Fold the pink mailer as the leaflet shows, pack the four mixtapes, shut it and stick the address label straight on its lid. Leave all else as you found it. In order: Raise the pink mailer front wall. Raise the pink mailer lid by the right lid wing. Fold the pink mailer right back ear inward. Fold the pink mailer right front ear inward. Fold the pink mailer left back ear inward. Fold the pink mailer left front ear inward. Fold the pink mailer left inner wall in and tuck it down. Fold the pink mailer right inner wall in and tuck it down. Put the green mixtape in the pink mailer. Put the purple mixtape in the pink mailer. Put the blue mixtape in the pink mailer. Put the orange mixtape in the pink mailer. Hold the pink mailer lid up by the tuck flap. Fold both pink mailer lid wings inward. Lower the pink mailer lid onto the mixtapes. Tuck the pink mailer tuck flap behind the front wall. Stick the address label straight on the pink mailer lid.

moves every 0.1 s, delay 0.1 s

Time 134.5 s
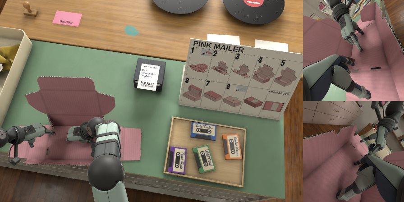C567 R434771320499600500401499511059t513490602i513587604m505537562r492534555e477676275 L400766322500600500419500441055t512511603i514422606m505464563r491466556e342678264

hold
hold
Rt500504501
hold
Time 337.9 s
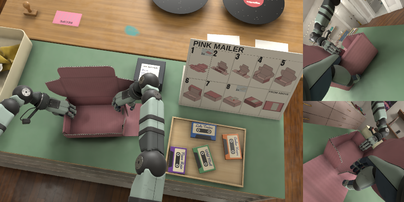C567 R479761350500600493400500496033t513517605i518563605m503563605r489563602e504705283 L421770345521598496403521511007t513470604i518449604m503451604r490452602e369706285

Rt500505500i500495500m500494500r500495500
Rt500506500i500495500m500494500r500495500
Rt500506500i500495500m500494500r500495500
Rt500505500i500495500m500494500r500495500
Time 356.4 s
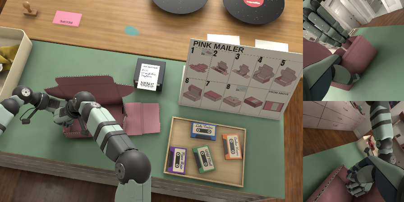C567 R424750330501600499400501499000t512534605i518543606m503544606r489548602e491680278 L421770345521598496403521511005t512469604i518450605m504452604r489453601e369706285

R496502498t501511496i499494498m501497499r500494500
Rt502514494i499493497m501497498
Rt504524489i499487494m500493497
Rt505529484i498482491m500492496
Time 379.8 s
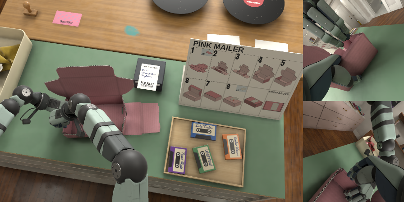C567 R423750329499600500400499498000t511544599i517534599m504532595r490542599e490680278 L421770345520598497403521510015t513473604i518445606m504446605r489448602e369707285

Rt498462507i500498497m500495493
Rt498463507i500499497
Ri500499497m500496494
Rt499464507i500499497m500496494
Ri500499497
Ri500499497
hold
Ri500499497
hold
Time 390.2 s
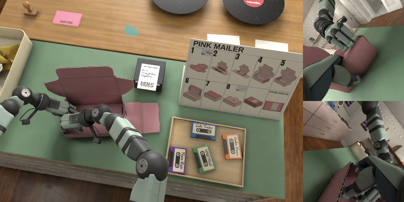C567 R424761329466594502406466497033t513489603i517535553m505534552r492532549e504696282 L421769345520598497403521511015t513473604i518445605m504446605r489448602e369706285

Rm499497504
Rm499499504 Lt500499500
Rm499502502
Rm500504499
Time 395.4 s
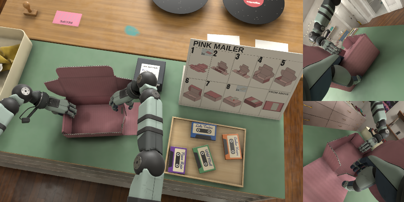C567 R476761350500600493400500495040t513513605i517566605m504566605r490566602e502706284 L421769346520598497403521510016t513474604i518445605m504446605r489448602e369706285

R500500497
hold
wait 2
R499499496
R499499495
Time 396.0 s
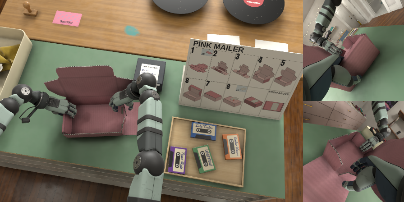C567 R476761350500600493400500495040t513513605i517566605m504566605r490566602e502706284 L421769346520598497403521510016t513474604i518445605m504446605r489448602e369706285

hold
hold
R499499497i500499500r500499500
Rt500504500i500496500m500496500r500496500
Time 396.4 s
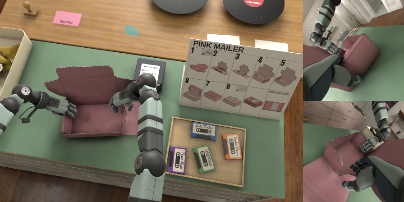C567 R476761350500600493400500495040t513513605i517565605m504566605r490566602e503705283 L421769346520598497403521510016t513474604i518445605m504446605r489448602e369706285

Rt500505500i500495500m500495500r500495500
Rt500505500i500495500m500495500r500495500
Rt500505500i500495500m500495500r500494500
Rt500505500i500495500m500495500r500494500
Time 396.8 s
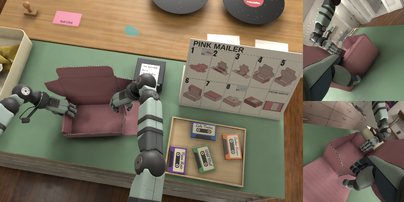C567 R476761350500600493400500495029t513518605i517560605m504560605r490560602e503704283 L421769346520598497403521510016t513474604i518445605m504446605r489448602e369706285

Rt500505500i500495500m500495500r500494500
Rt500505500i500494500m500495500r500494500
Rt500505500i500494500m500495500r500494500
Rt500505500i500494500m500495500r500494500
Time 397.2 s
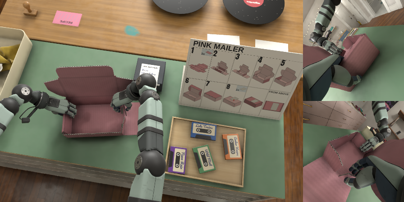C567 R476761350500600493400500495017t513524605i517553606m504554605r490552603e503704283 L421769346520598497403521511016t513474604i518445605m504446605r489448602e369706285

Rt500505500i500494500m500495500r500494500
Rt500506500i500494500m500495500r500494500
Rt500506500i500494500m500495500r500494500
Rt500506500i500494500m500495500r500495499
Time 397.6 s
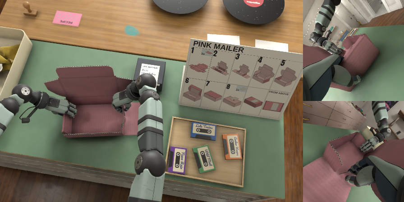C567 R476761350500600493400500495005t513530605i517546606m504548606r489546603e503704283 L421769346520598497403521510016t513474604i518445605m504446605r489448602e369706285

Rt500501500m500495500r500499499
Rt500506498i500496498m500499499r500497499
Rt501513495i500494497m500498498r501497499
Rt502521491i499492496m500497497r501496498
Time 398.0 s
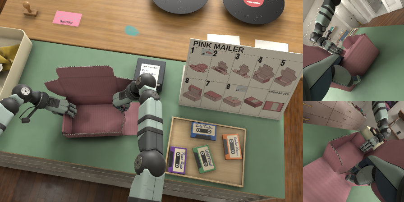C567 R476761350500600493400500495000t513530605i518541605m504545605r489545603e503704283 L421769346520598497403521510016t513474604i518445605m504446605r489448602e369706285

Rt502522491i499492496m500496498r501495498
Rt502523491i499490496
R500499497501500500500m500496499r500496498
R500500496503500500500t503522491
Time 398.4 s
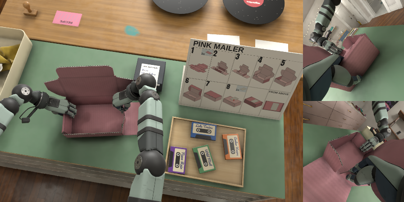C567 R476761350500600494400500495000t513532605i518541605m503544604r489545603e503704283 L421769346520598497403521511016t513474604i518445605m504446605r489448602e369706285

R500501495505500500500
R501503493507500501500
R501504493509500501500
R501504493509501500500
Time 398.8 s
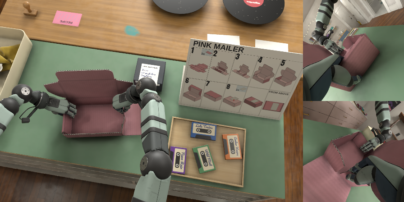C567 R476763348500600503400500495000t513532605i519541605m503544605r489545602e509696281 L421769346520598497403521511016t513474604i518445605m504446605r489448602e369706285

R500504494509501500500
R500504494508500501500
R501505494507500501500e511495495
R501505495506500500500
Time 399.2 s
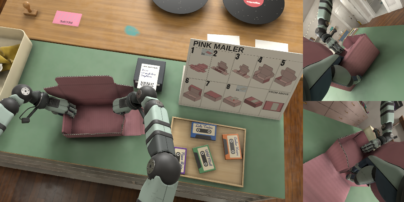C567 R476763347499599516400499495000t513532605i519541605m503544605r489545602e514690277 L421769346520598497403521511015t513473604i518445605m504446605r489448602e369706285

R501505495504500500500
R501505496501500500500m501495497
hold
hold
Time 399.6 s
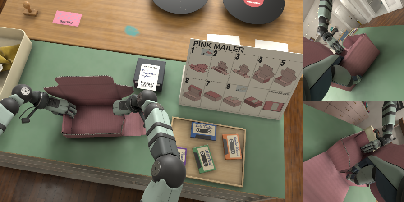C567 R476763347499598520400500495000t512532605i519541605m504543604r489545602e515688276 L421769346520598497403521511015t513473604i518445605m504446605r489448602e369706285

Lt500497499m500501500
Lt501492498i500504499m500502500r500501500
Lt501488497i500506498m500503499r500502499
Lt501487496i499507498m500503499
hold
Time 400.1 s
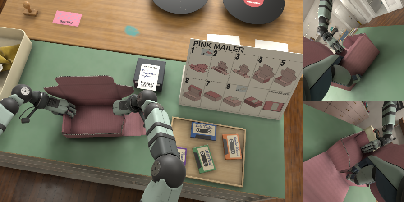C567 R476763347499598520400500495000t512532605i519541605m504543604r489544602e515688276 L420769346520598497403521510009t513469604i518448605m504448604r489450602e369706285

hold
Rt504522491i498489495 Lm500501500
hold
hold
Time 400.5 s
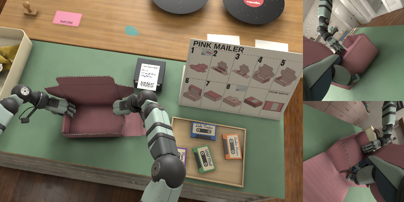C567 R476763347499598520400500495000t513532605i522540605m504543604r489544602e515688276 L420769346520598497403520510006t513468603i517449604m504450604r489450601e369706285

Rt501512496i495495498m500498499r501499500 Lm500501500
Rt499500500i498500500m500501500r500501500
Ri499501500 Li500504499
Rt500499500m500501500r500501500
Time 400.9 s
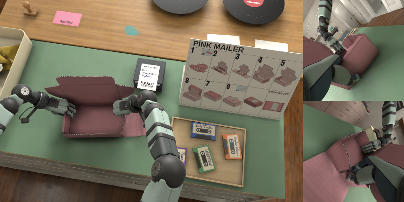C567 R476764346499598520400500495001t512530605i520542606m504544604r489545602e515688276 L420769346520598497403520510006t513468603i517449604m504450604r489450601e369706285

Ri500501500m500501500r500502500 Lt501491497
Rt501500499m500502500 Lm500501499
Rt501496499i500505501m500505500r500505500
Rt500492499i499512501m500509501r500508500 Lm500502499
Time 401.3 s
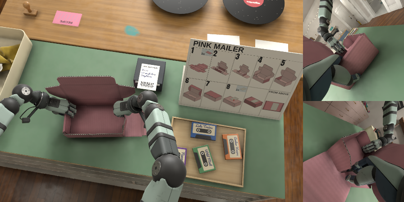C567 R477765346499598519400500495004t513529605i521544606m504546604r489547602e515689276 L421769346520598497403520511006t513468603i517449604m504450604r489450601e369706285

Rt500490499i499515500m500512501r500510500
Rt500490500i498514500m500513501r500511500
Rt500491500i498511499m499512500r500510500
Rt500495500m499507500
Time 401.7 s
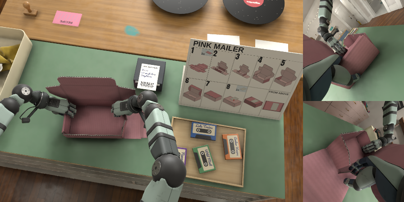C567 R476765346499598519400500495031t513517604i519560606m504561605r489560602e515689276 L421769346520598497403520511006t513468603i517449604m504450604r489450601e369706285

Rt500498500m500502500
hold
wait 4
R500500500
R500500501
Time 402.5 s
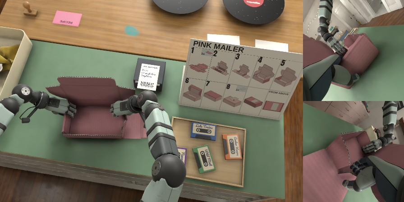C567 R476765346499598519400500495035t513515604i518564605m504563605r489563602e515689277 L421769346520598497403520511006t513468603i517449604m504450604r489450601e369706285

hold
hold
R499499498
R500499497
R501497489498504500500
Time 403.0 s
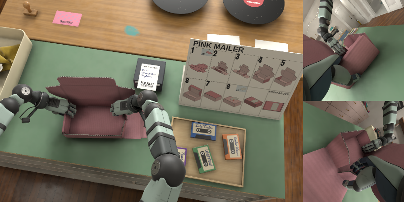C567 R476765347499598519400500495035t513515604i518564605m504563605r489563602e515689277 L421769346520598497403520511006t513468603i517449604m504450604r489450601e369706285

R502495481495507500500
R502494478494509501500
R501495478494509501500
R501496478494510501500
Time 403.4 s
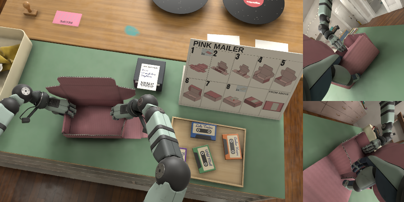C567 R477763340500599513400499506035t513515604i518564605m504563605r489563602e520683272 L421769346520598497403520511006t513468603i517449604m504450604r489450601e369706285

R501495479495509501500
R501496485497505500500
hold
hold
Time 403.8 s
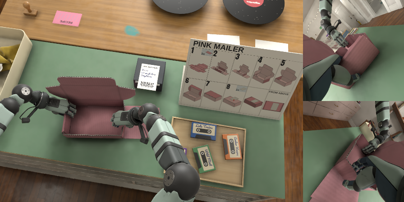C567 R478762333500600507401499516035t513515604i518564605m504563605r489563602e523679269 L421769346520598497403520511006t513468603i517449604m504450604r489450601e369706285

hold
hold
Rt500502500i500498500m500498500r500498500 Lt501492498m500503499r500501500
Rt500505500i500495500m500495500r500495500
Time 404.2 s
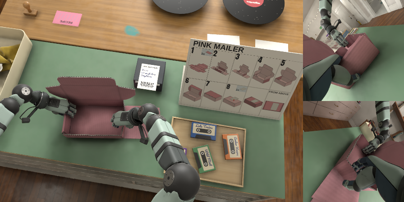C567 R478762333500600507401499516035t513516604i518563605m504563605r489563602e523679269 L421769346520598497403520511006t512468603i517449604m504450604r489450601e369706285

Rt500505500
Rt500505500i500495500m500495500r500495500
Rt500504500i500495500m499495500r500495500
Rt500504500i500495500m499495500r500495500
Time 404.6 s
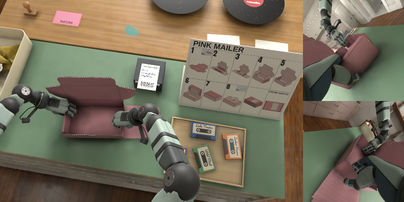C567 R478762333500600507401499516023t513521604i518557605m504557605r489557602e523679269 L421769346520598497403520511006t512468604i517449604m503450604r489450602e369706285

Rt500504500i500495500m500495500r500495500
Rt500504500i500495500m500495500r500495500
Rt500504500i500495500m500495500r500495500
Rt500504500i500495500m500495500r500495500
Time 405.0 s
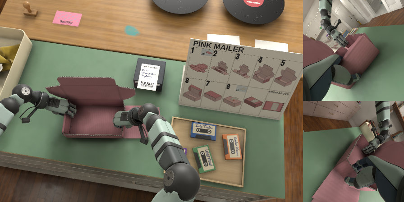C567 R478762333500600507401499516012t513526604i518551606m503550605r489550602e523679269 L421769346520598497403520511006t512468604i517449604m503450604r489450602e369706285

Rt500504500i500494500m500495500r500495500
Rt499504500i500494500m500495500r500494500
Rt499504500i500494500m500495500r500495500
Rt500504500m500496500
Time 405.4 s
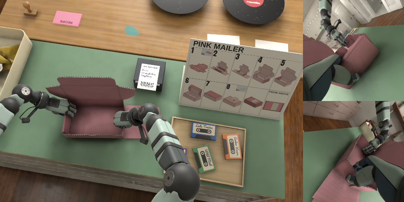C567 R478762333500600507401499516002t513530605i518545606m503544606r489544602e523679269 L421769346520598497403520511006t512468604i517449604m503450604r489450602e369706285

hold
Rt501511496i499493497m500497498r501496500
Rt503522490i498487494m501494496r501495500
Rt504530484i498482491m501492495
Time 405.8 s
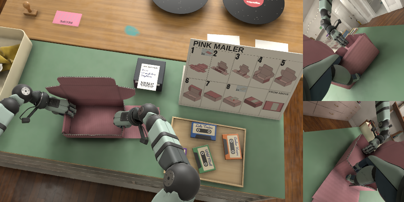C567 R478762333500600507401499516000t513532604i517542605m503542605r489541603e523679269 L421769346520598497403520510006t512468604i517449604m503450604r489450602e369706285

Rr501494497
Rr501493496 Lt501491497i501503499m500504498
R499500500499500500500
R499501501498501500500r501494497
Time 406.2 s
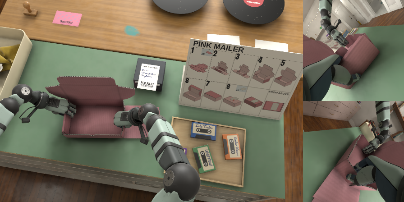C567 R478762333500600506401499515000t513532604i517542605m504542605r489540603e522679269 L421769346520598497403520510006t512468604i518449604m503450604r489450602e369706285

R499503501497501500500
R499505501495500500500
R499506502494500500500
R499507502493500500500
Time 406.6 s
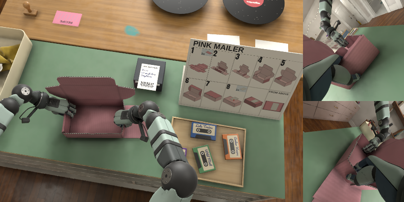C567 R478764334500600500401500516000t513532604i517542605m504542605r488540603e521682271 L421769346520598497403520510006t512468604i518449604m503451604r489450602e369706285

R500507502494500500500
R501507501495501500500
R501508501497501500500
hold
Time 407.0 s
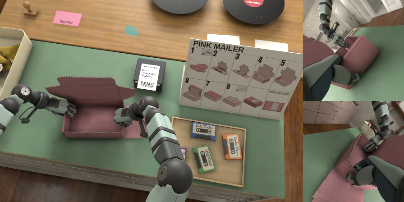C567 R478764334499600493401500516000t514532604i517542605m504541604r488540603e519685274 L421768346520598497403520510006t512468604i518449604m503451604r489451601e370706285

Rt502529485m500494497r503494497
hold
Rt501525488i499486494m500495498r502494497
Rt500511496i500494498m501498499r500497499
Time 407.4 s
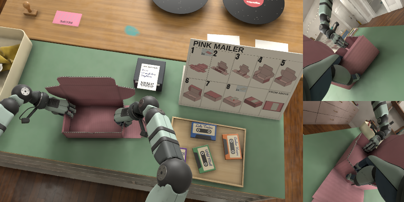C567 R477764334499600493401500516000t514532604i517542605m503541604r490540603e519685274 L421768346520598497403520510006t512468604i518449604m503451604r489451601e370707285

Rt500499500i500501500m501500500r499500500
Rm500501500r499501500
Ri500504501m500501500
Rt500501500i500502500m500502500r500502500
